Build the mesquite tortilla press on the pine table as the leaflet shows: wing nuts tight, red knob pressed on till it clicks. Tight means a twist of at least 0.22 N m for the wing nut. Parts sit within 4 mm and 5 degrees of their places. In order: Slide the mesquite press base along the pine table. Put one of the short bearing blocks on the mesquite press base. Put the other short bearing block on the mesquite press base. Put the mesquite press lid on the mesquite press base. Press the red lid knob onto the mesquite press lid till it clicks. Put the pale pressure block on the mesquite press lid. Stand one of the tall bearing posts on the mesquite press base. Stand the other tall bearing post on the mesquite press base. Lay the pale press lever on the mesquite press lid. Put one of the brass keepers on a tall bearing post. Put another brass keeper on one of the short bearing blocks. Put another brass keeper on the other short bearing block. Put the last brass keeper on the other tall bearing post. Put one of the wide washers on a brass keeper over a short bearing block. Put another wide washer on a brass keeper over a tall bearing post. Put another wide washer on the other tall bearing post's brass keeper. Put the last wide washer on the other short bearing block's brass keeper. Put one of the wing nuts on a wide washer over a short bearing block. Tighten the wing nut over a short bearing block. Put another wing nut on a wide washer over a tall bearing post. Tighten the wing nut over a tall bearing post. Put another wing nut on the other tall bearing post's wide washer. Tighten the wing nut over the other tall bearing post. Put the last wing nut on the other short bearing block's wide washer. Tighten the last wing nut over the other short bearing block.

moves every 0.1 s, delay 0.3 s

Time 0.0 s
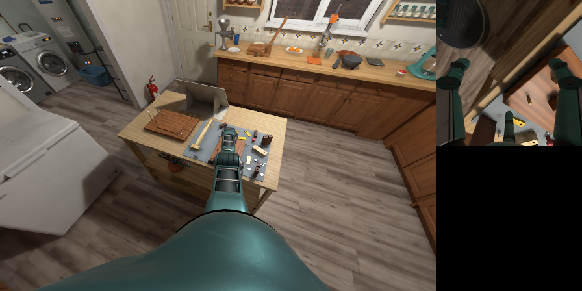C552 R512694357500600500515500599148t500416653i573542653m427542653e510611313 E509552

hold
R501500511506500499500
R502501528514500499500
R503493541521500499500
R504479548524500498500
R506467547525500498500
R509461545524501497500
R515458538522502497500
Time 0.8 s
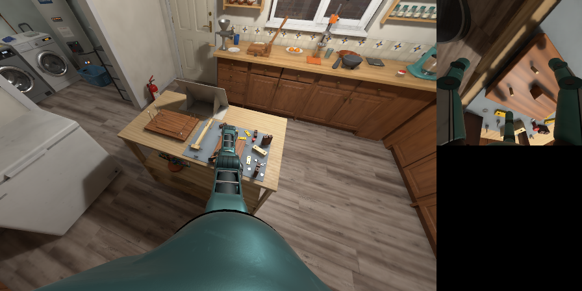C552 R513692370501598521515479597148t500416653i573542653m427542653e510614312 E509552

R522455532520504497500
R530455523517505496500
R538456514514507496500
R544459508513508496500
R548461505514509495500
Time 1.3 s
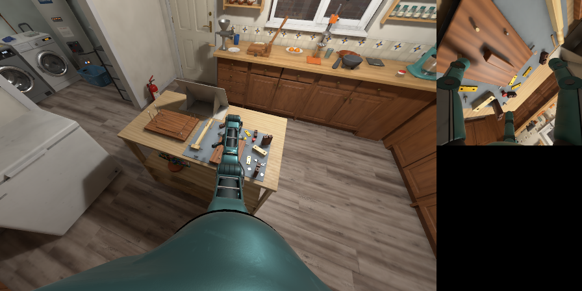C552 R521670391508582557516443580148t500416653i573542653m427542653e512619308 E509552

R550466501513509495500
R551470496512509496500
R552474491510509498500
R553478486510510499500
R545485482507509501500
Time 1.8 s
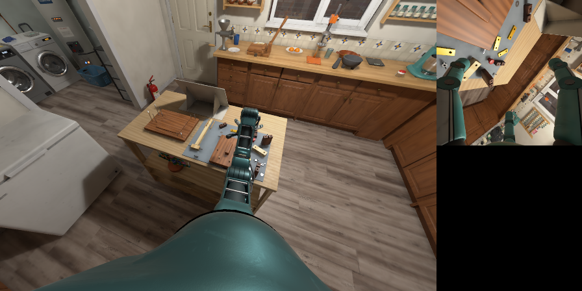C552 R545650395523566572522425562148t500416653i573542653m427542653e519621304 E509552

R531495480502506503500
R516500485499503503500
R505502493
R500501499
hold
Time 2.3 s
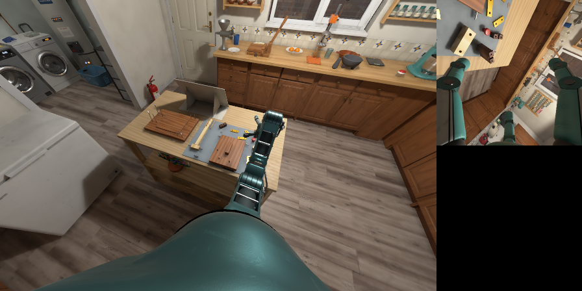C552 R567642387532558575531419550148t500416653i573542653m427542653e529623299 E509552

hold
B500500503
B500500510
B500500520
B500500531
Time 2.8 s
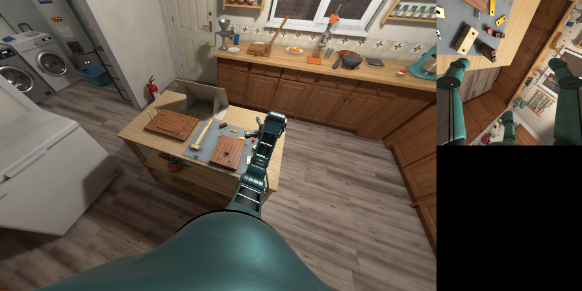C552 R568642386532559574531419550148t500416653i573542653m427542653e530624298 E509552

R498500501 B500500542
B500500551
R498499500 B500500559
B500500565
R499500500 B500500572
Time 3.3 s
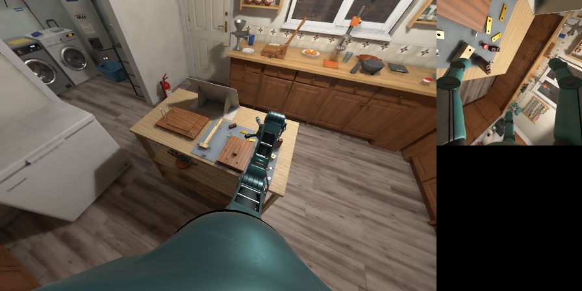C552 R568642386532559574531419550148t500416653i573542653m427542653e531624298 E509552

B500500577
B500500580
B500500583
B500500584
B500500584
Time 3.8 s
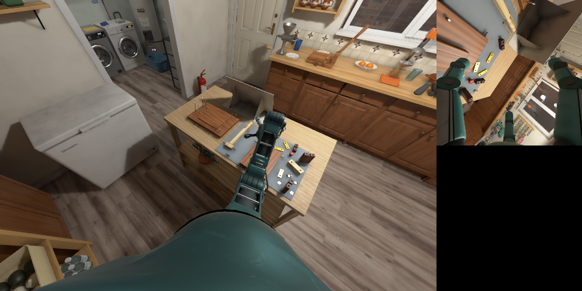C552 R567642386532559574531419550148t500416653i573542653m427542653e532624297 E509552

B500500583
B500500580
B500500576
B500500570
B500500564
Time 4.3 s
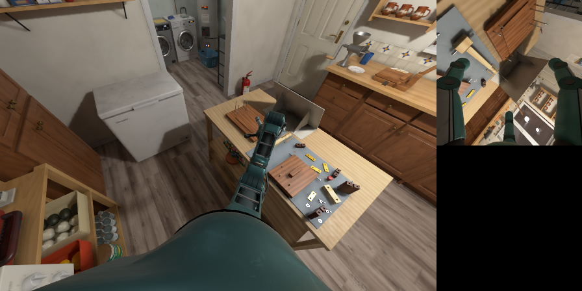C552 R567642386532559574531419550148t500416653i573542653m427542653e532624297 E509552

B500500556
B500500547
R501500499 B500500538
B500500528
B500500518
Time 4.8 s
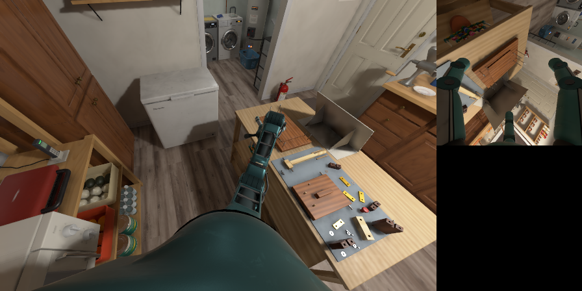C552 R567642386533559574531419550148t500416653i573542653m427542653e531624298 E509552

R502500499
B504500501
B511500499
B519500500
B527500500
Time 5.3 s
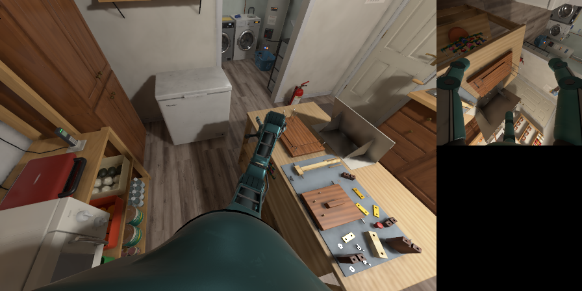C552 R568642386533559574531419550148t500416653i573542653m427542653e530624298 E509552

B535500500
B543500500
B549500501
B555500501
B560500501
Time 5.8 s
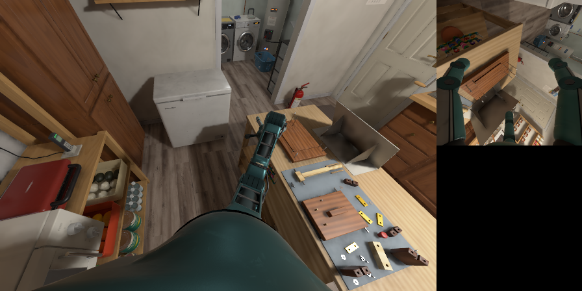C552 R568642386532559574531419550148t500416653i573542653m427542653e530624296 E509552

B564500501
B568500501
B572500501
B574500501
R500500501 B575500501
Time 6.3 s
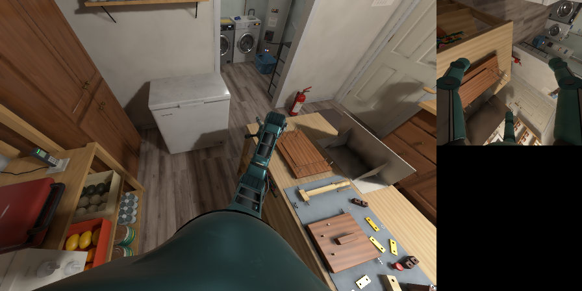C552 R568642386532559574531419550148t500416653i573542653m427542653e530624295 E509552

B576500501
B575500501
B574500501
B571500501
B567500501
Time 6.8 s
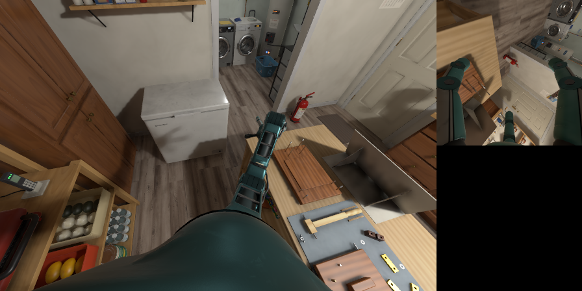C552 R568642386532559574531419550148t500416653i573542653m427542653e529624294 E509552

B563500501
B558500501
B552500500
B546500500
B539500500
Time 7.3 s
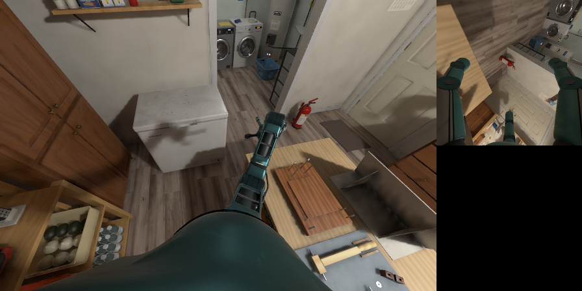C552 R568642385532559574531420550148t500416653i573542653m427542653e530623295 E509552

B532500501
B524500501
B516500500
B508500500
B502500495
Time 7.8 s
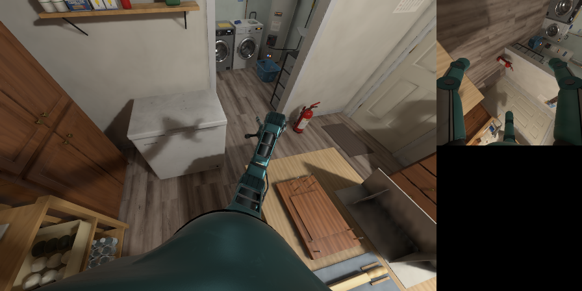C552 R568643385532559574531420550148t500416653i573542653m427542653e530623296 E509552

B500500486
B500500472
R502500500500501500500 B500500459
R503501501 B500500447
B500500437
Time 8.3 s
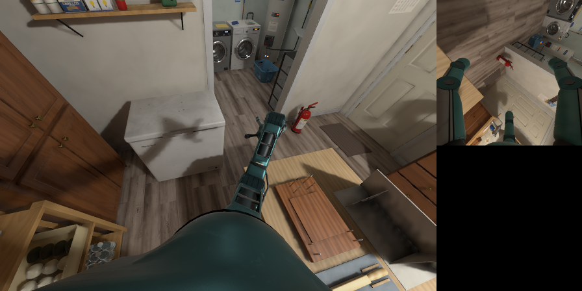C552 R568642386532559574531419550148t500416653i573542653m427542653e530624299 E509552

R501500499 B500500429
R501499498 B500500424
B500500421
B500500420
B500500421
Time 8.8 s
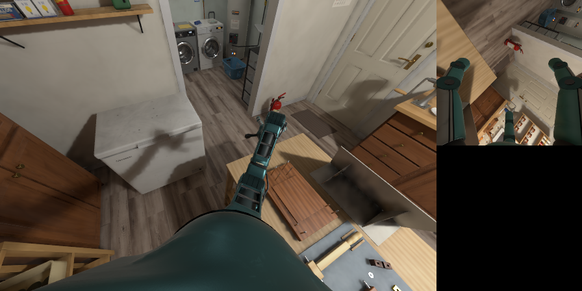C552 R568642385533559574532419550148t500416653i573542653m427542653e528623299 E509552

B500500426
B500500433
B500500440
R499500500 B500500450
B500500462
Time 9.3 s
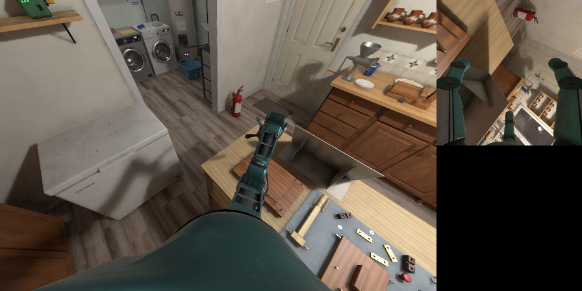C552 R569642385533559574532420550148t500416653i573542653m427542653e528623299 E509552

R498500501 B500500476
B500500490
R497500501
hold
hold
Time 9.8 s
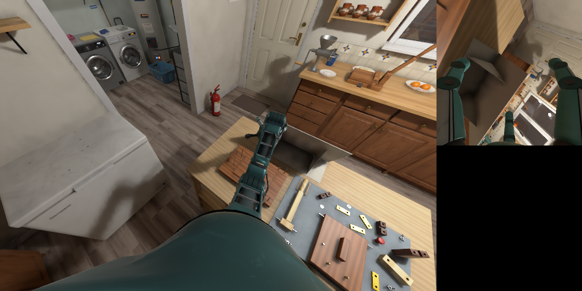C552 R568642386533559574532419550148t500416653i573542653m427542653e530623298 E509552

hold
hold
E499500
E484501
E456504
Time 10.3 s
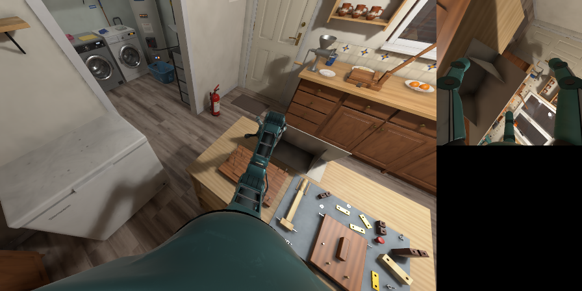C552 R568642386533559574532419550148t500416653i573542653m427542653e530624298 E509552

E420507
E390510
E374511
E375511
E394509
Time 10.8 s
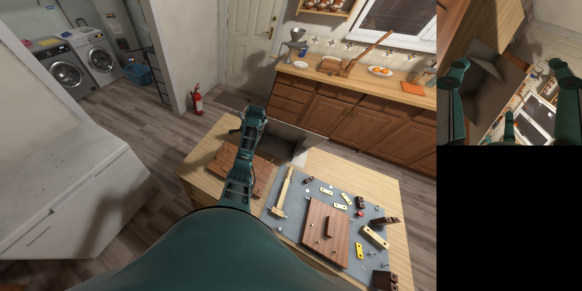C553 R536642396518559579521419555148t500416653i573542653m427542653e516623303 E498553

E427507
hold
hold
hold
hold
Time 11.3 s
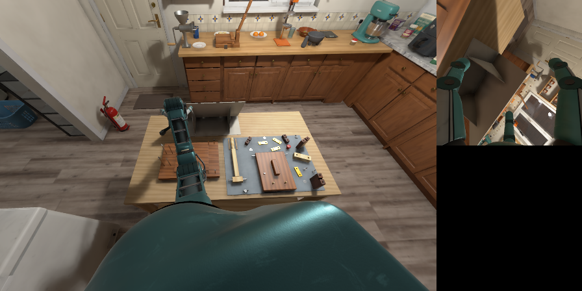C556 R444641389474559576489419558148t500416653i573542653m427542653e476622300 E466556

hold
hold
R506506500504495494500t500501500i499500500m501500500
R513512500507490487500t500507500i494497500m506497500
R519516497507486480500t500512500i490494500m510494500
R523514494505483476500t500511500i490494500m510494500
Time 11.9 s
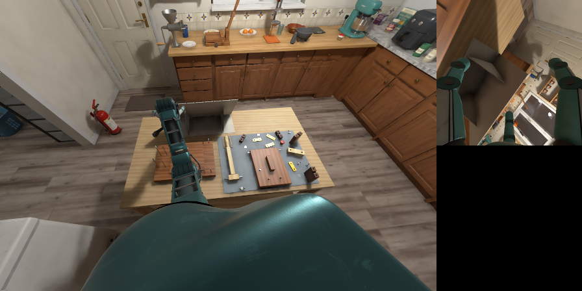C556 R439641387471559576486419557148t500416653i573542653m427542653e474622299 E464556

R524514492503482473500t500508500i491495500m509495500
R524512492502482473500t500505500i491495500m509495500
R521510493502481474500t500505500i491495500m509495500
R520509494501480474500t500506500i491495500m509495500
R518508496501480475500t500507500i491495500m509495500
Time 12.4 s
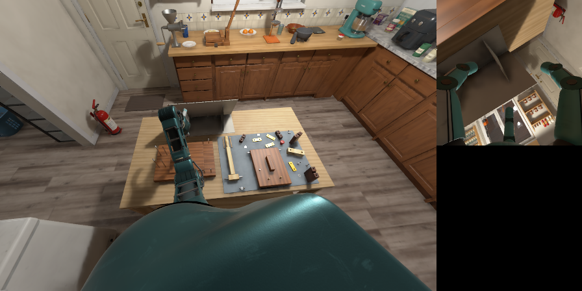C556 R450649385473562573442429539122t500430653i560534653m440534653e476627294 E464556

R516507498501480475500t500508500i490494500m510494500
R514505499501479476500t500508500i490494500m510494500
R511504501501478476500t500508500i490494500m510494500
R509504503501477477500t500508500i491495500m509495500
R506504504500477477500t500508500i495497500m505497500
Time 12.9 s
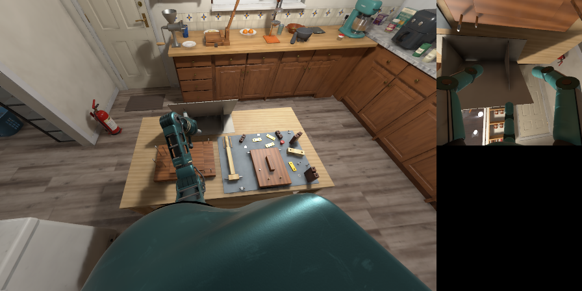C556 R459653383478572566407463509093t500441653i545526653m455526653e477630290 E464556

R503503505500477478500t500510500i497498500m503498500
R500504506501476479500t500501499i498499499m502499499
R498505506501475479500t500509498i486492496m514492496
R496506506500475480500t500503500i499500500m501500500
R493508506500475480500t500504501
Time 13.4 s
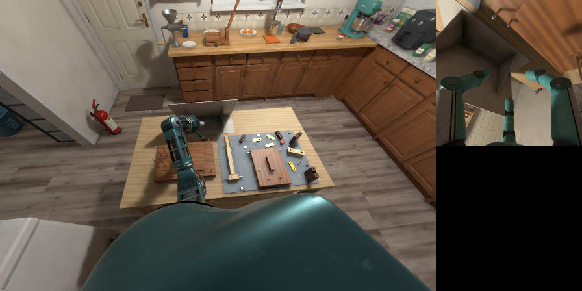C556 R463655385483580558405503469069t500454653i536521653m464521653e478632288 E464556

R492510507500475480500t500502501
R489512506499474481500
R488513506499473482500
R487516504499473482500
R486520503498473483500
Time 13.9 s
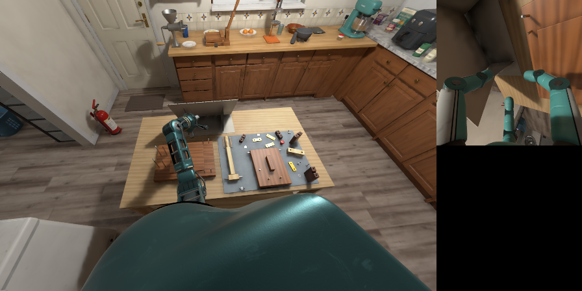C556 R460659388489585551435533431063t500459653i534520653m466520653e478633287 E464556

R484526503498473483500
R484530503498473484500
R486536501498478488500
R490536501498484492500
R495525500499491496500
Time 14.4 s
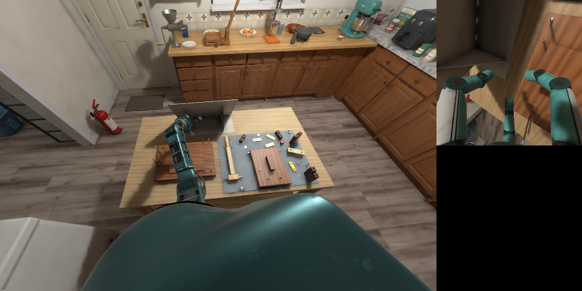C556 R453670390494590543488543410063t500460653i535520653m466520653e478632287 E464556

hold
hold
hold
R498512497500501500500
R496524495
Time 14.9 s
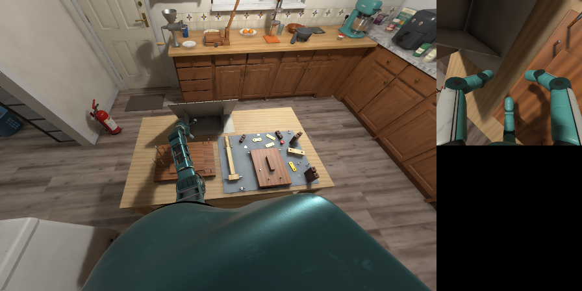C556 R449682390495591540511541409063t500460653i535520653m465520653e477631289 E464556

R495529494
R496525495500501500500
R497519496
R499513498
R500507497
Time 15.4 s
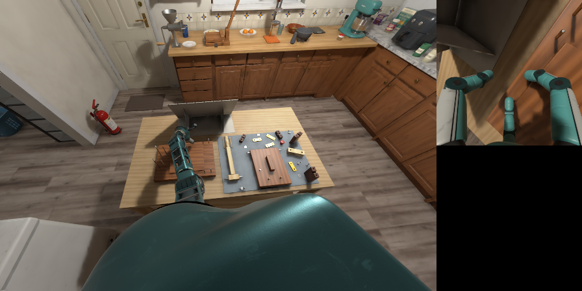C556 R448691388496591540510541409063t500460653i535520653m465520653e476631289 E464556

R501503493
R502503486
R502504480i502501500
R503506474m497502500
R504508469i506503501
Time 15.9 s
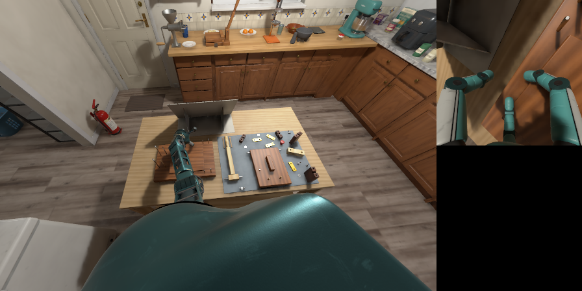C556 R447695386496591541509542409061t500460653i533519652m467519652e475631288 E464556

R505508464i508504501m493504501
R505508461i509505501m492505501
R505507460i511506502m490506502
R505507461i513507502m489506502
R505507463i514508502m488507502
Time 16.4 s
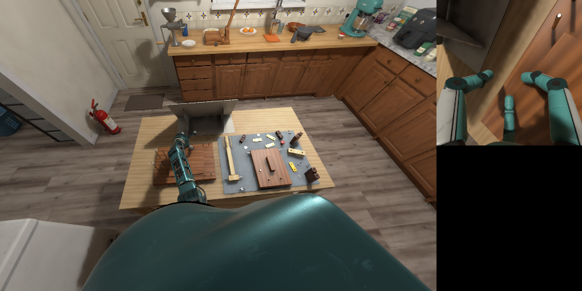C556 R448694377495590544509544411055t500460653i528516651m471517651e479637276 E464556

R505508466i515509502m487508502
R504507472i516509501m486508501
Ri517510501m485509501
R502505489i518510501m484509501
R502502495i518511502
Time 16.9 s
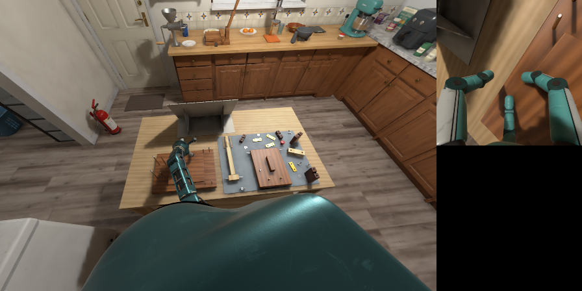C556 R449694366495590543509543410056t500460653i529517652m470517652e482643266 E464556

R502494497i518511502m484509502
R502484496i517510501m486508501
R502472495
R501467498i499500500m502499500
R500478500i489494500m509495500
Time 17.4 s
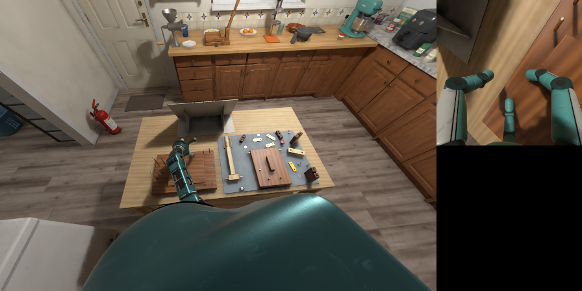C556 R450692366496591541509542410073t500460653i540523653m459524653e483643267 E464556

R500492502i487493500m511494500
hold
Ri495497499m504498499
R499497499499500500500
R499486500494500500500
